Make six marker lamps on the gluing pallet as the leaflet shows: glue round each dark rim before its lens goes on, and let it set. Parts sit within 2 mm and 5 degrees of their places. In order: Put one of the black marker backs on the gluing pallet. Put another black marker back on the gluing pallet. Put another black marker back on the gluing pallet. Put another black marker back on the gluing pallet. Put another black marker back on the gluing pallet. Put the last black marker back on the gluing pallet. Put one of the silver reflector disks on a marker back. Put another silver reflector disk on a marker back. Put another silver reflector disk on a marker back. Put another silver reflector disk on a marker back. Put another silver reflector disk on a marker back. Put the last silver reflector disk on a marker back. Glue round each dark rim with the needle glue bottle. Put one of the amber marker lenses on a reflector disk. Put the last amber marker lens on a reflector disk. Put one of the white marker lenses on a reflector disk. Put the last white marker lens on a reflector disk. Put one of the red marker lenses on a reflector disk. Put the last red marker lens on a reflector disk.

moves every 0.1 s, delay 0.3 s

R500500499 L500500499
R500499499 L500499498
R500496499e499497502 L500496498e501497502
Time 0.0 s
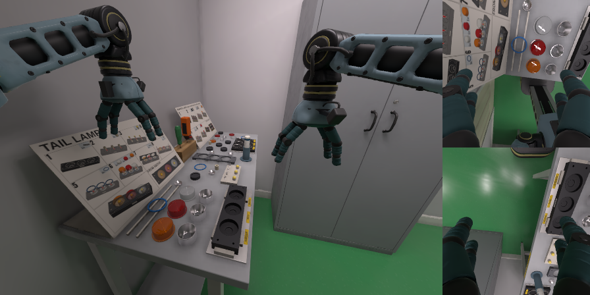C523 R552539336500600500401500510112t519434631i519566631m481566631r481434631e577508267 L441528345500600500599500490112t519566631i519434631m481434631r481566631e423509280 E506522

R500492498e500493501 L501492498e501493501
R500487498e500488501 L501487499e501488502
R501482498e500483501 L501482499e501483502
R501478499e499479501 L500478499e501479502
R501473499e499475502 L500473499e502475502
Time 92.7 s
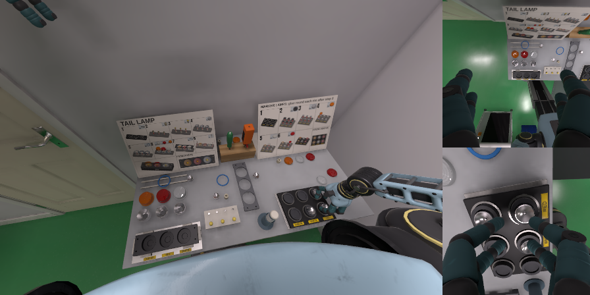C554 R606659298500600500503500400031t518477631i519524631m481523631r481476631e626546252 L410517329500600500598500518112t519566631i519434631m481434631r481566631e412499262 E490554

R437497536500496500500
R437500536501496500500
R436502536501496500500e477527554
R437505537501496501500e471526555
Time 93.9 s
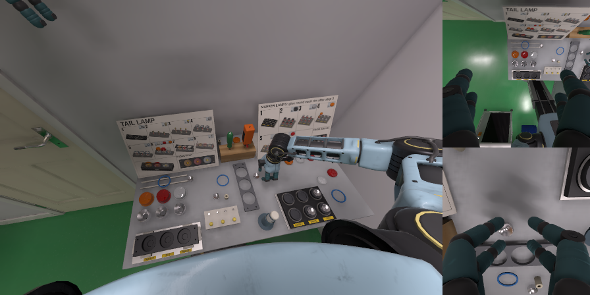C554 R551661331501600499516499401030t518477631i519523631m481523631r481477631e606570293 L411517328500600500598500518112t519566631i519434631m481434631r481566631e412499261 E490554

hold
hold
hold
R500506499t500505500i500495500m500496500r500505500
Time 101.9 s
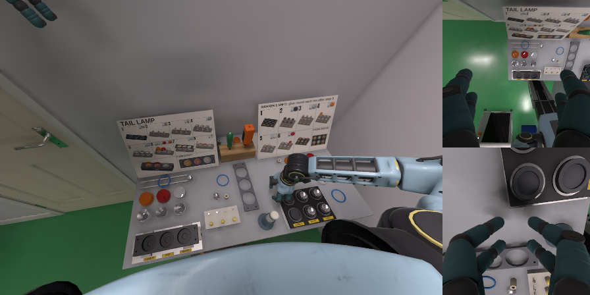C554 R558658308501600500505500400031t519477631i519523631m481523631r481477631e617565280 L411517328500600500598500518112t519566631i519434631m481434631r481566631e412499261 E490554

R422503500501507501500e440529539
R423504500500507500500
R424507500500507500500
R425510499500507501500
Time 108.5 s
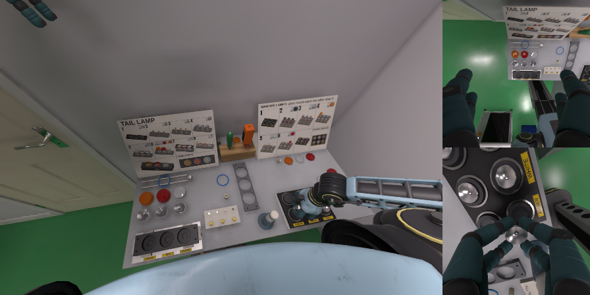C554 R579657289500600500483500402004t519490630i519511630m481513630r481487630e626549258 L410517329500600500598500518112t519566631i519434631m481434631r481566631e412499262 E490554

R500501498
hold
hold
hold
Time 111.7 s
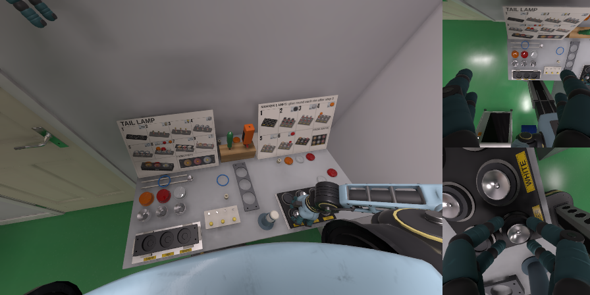C554 R580666288500600500483500402031t519476631i519523631m481524631r481476631e625554262 L410517329500600500598500518112t519566631i519434631m481434631r481566631e412499261 E490554

R488474512500501500500
R476472526500502500500i500498500
R464475538500502500500
R455480546500502500500
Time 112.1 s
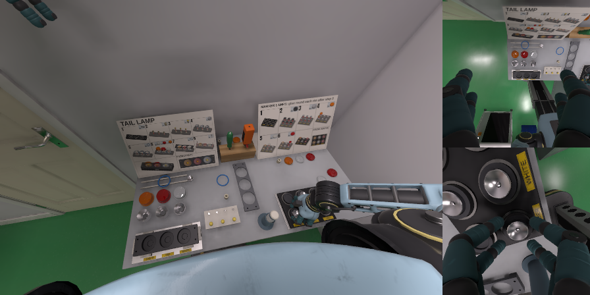C554 R580664288500600500483500402032t519476631i519525631m481523631r481476631e625554262 L410517328500600500598500518112t519566631i519434631m481434631r481566631e412499261 E490554

R449486548500503500500e483529546
R445490547
R442492544500503500500
R439494541
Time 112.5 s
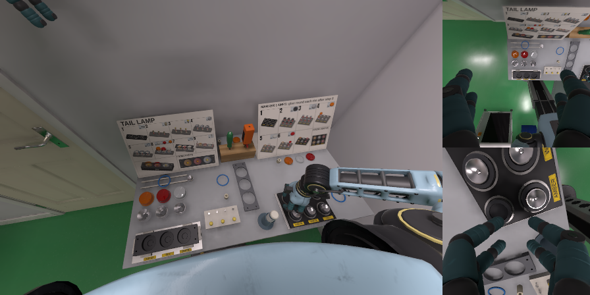C554 R569656299500600500480500402031t519476631i519523631m481523631r481477631e624556266 L410517329500600500598500518112t519566631i519434631m481434631r481566631e412499261 E490554

R437495538501503500500
R435497536501503500500
R434498533501503501500
R432499529501503501500
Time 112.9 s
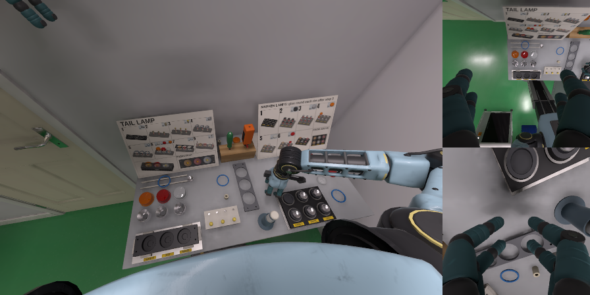C554 R552655313501600499478499403031t519476631i519523631m481523631r481477631e616566282 L411517328500600500598500518112t519566631i519434631m481434631r481566631e412499261 E490554

R431501526501503501500e443518539
R432503522
R438505517501503500500
R449507512
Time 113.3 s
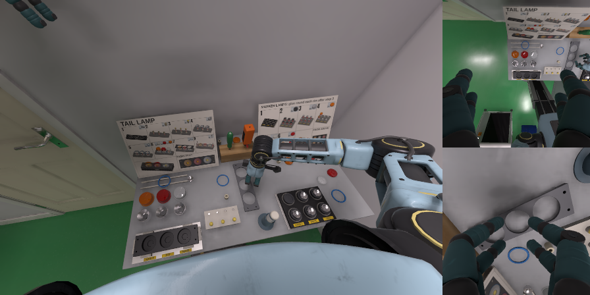C554 R532654323500600499474499403031t519476631i519523631m481523631r481477631e602574296 L411517328500600500598500518112t519566631i519434631m481434631r481566631e412499261 E490554

R464507507
R479505504501501501500
R491502501
hold
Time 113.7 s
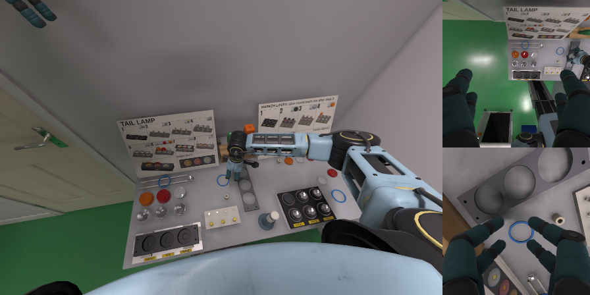C554 R514656329501600499472500404031t519476631i519523631m481523631r481477631e585579306 L411517328500600500598500518112t519566631i519434631m481434631r481566631e412499260 E490554

hold
hold
hold
hold
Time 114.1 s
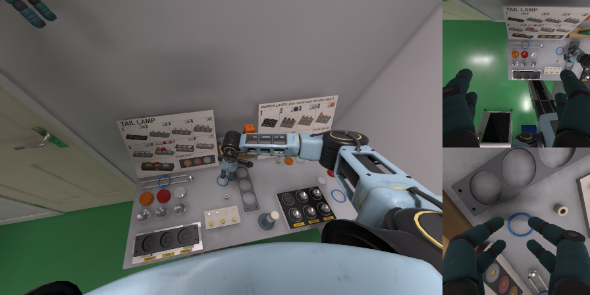C554 R510657330500600500471500404031t519476631i519523631m481523631r481477631e580580307 L411517328500600500598500518112t519566631i519434631m481434631r481566631e412499260 E490554

hold
R501500498
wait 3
B500501500
B497508500
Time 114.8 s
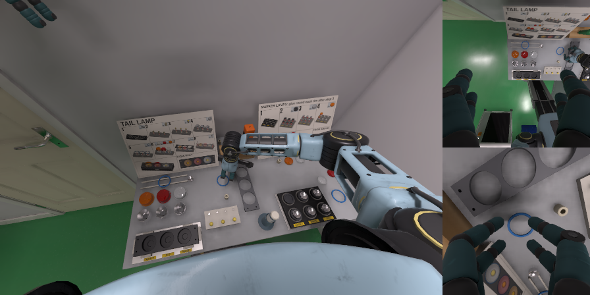C554 R510657330500600500471500404031t519476631i519523631m481523631r481477631e580580307 L411517328500600500598500518112t519566631i519434631m481434631r481566631e412499260 E490554

B493521499
R499499498 B489535498
B486546497
B484551497
B484549497
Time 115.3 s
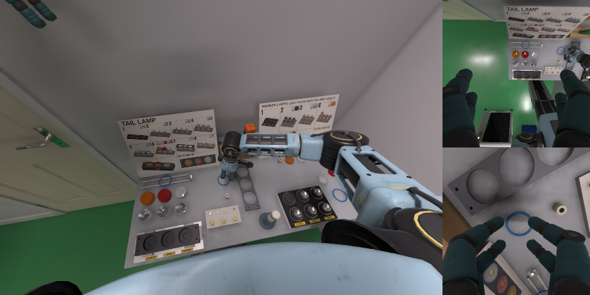C554 R509657329499600500471500404031t519476631i519523631m481523631r481477631e578580305 L410517328499600499598501518112t519566631i519434631m481434631r481566631e410498259 E490554

B486541498
B490529499
B496514499
hold
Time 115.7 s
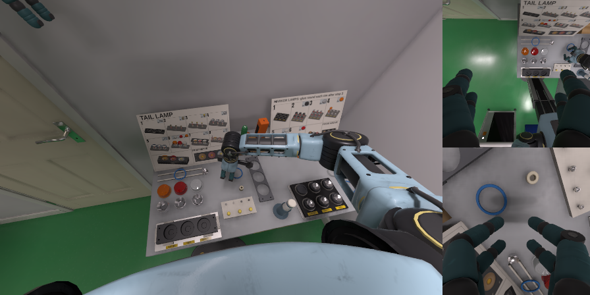C554 R511657330500600500471500404031t519476631i519523631m481523631r481477631e582580308 L410517328501600500598499518112t519566631i519434631m481434631r481566631e413499261 E490554

hold
hold
hold
hold
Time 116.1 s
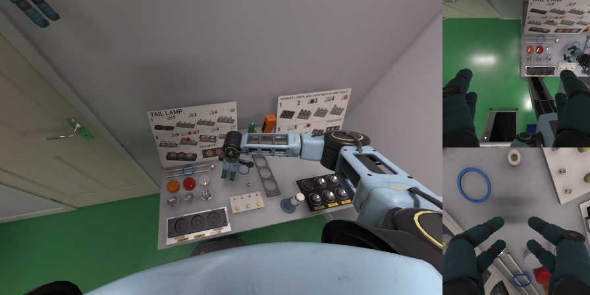C554 R511657331500600500471500404031t519476631i519523631m481523631r481477631e582580308 L412517329500600500598500518112t519566631i519434631m481434631r481566631e414499262 E490554

hold
hold
hold
hold
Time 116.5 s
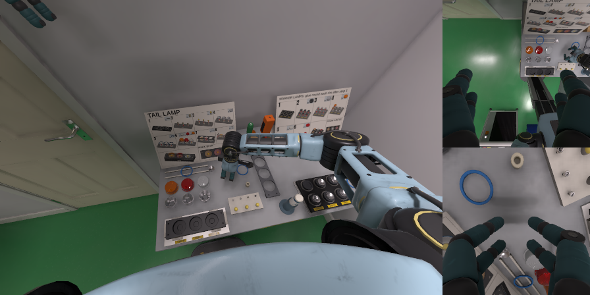C554 R510657330500600500471500404031t519476631i519523631m481523631r481477631e580580307 L411517328500600500598500518112t519566631i519434631m481434631r481566631e412499260 E490554

hold
hold
hold
R490501504t500493500i500507500m500508500r500493500
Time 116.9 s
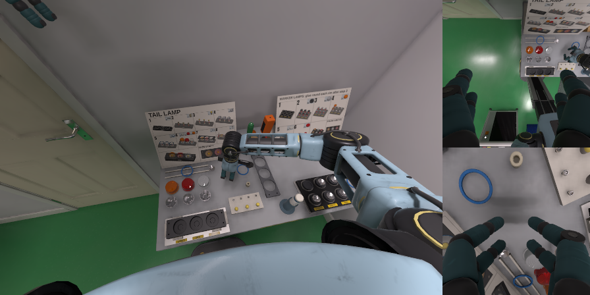C554 R510657330500600500471500404031t519476631i519523631m481523631r481477631e580580307 L411517328500600500598500518112t519566631i519434631m481434631r481566631e412499260 E490554

R480504511500501500500
R465506521500502500500m500507500
R454507527500503500500
R448511530
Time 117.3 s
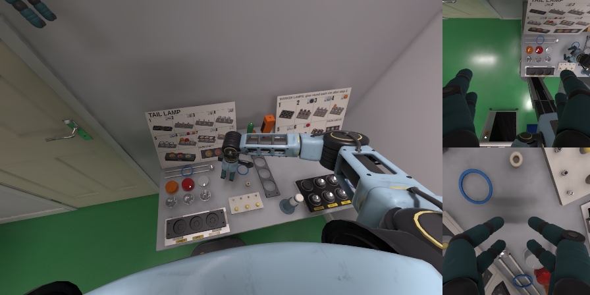C554 R510657330500600500471500404032t519476631i519524631m481524631r481476631e580580307 L411517328500600500598500518112t519566631i519434631m481434631r481566631e412499261 E490554

R449516528501503500500
R460521522
R474524514
R487518507
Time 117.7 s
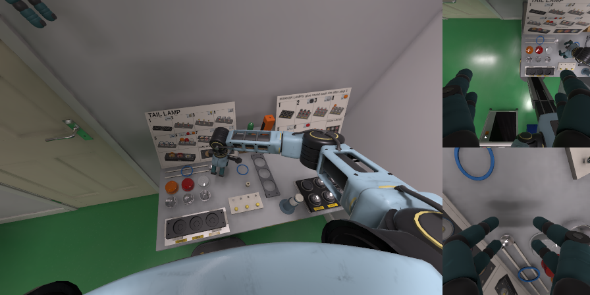C554 R498660337500600499469499405044t519470631i519530631m481530631r481470631e565582309 L411517328500600500598500518112t519566631i519434631m481434631r481566631e412499260 E490554

R495511503
hold
hold
R501500499
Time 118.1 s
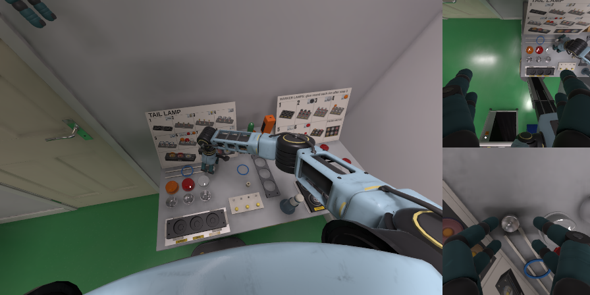C554 R488666343501600499467499406045t519470631i519530631m481530631r481470631e550585308 L411517328500600500598500518112t519566631i519434631m481434631r481566631e412499260 E490554

hold
R501501498t500505500i500495500m500495500r500505500
R501506498
R502513498t500505500i500495500
R502517498t500505500i500495500m500495500r500505500
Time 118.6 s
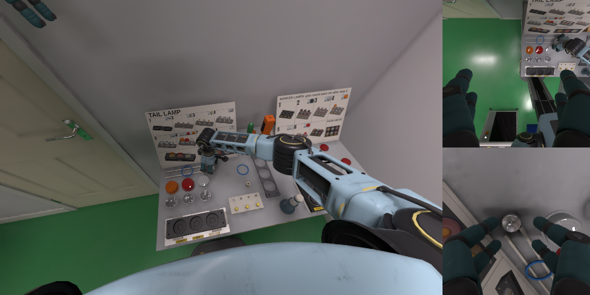C554 R487668344500600500467500406045t519470631i519530631m481530631r481470631e549585307 L411517328500600500598500518112t519566631i519434631m481434631r481566631e412499260 E490554

R501519499t500505500i500495500m500495500r500505500
R501516499t500505500i500495500m500495500r500505500
R501512499t500505500i500495500m500495500r500505500
Rt500505500i500495500m500495500r500505500
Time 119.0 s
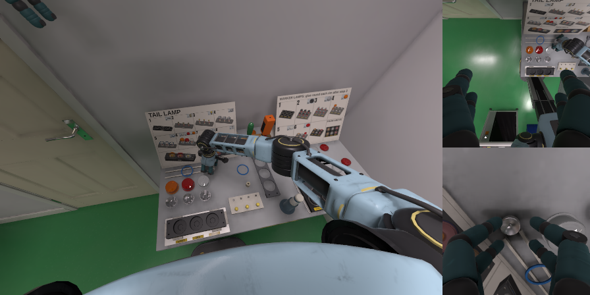C554 R487671343500600500467500405034t519475631i519525631m481526631r481475631e548586307 L411517328500600500598500518112t519566631i519434631m481434631r481566631e412499260 E490554

Rt500505500i500495500m500501500r500505500
Rt500506500i500495500r500502500
Rt500506500i500495500r500500499
Rt499506500i500495500r500499500
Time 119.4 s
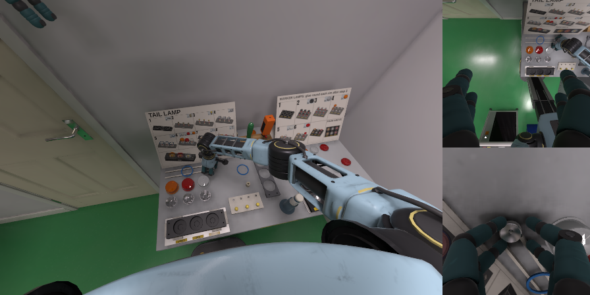C554 R487674344500600500467500405023t519480631i519520631m481522631r481479631e546588306 L411517328500600500598500518112t519566631i519434631m481434631r481566631e412499261 E490554

Rt499507499i500495500
Rt499503499i500498500m500498500r500501500
Rt500504498i500497498m500494499r500505499
hold
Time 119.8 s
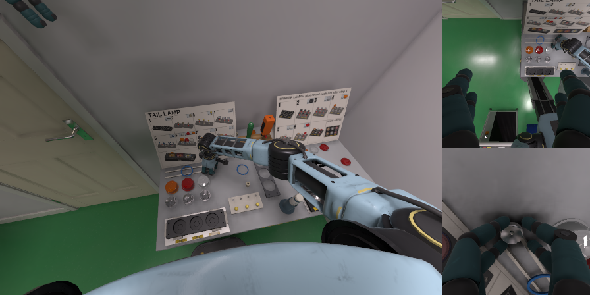C554 R487675344500600501467501406013t519485632i519514631m481524631r481479631e545588305 L411517328500600500598500518112t519566631i519434631m481434631r481566631e412499261 E490554

Rt500505499i500497499m500493499r500506499
Rt499505499
hold
hold
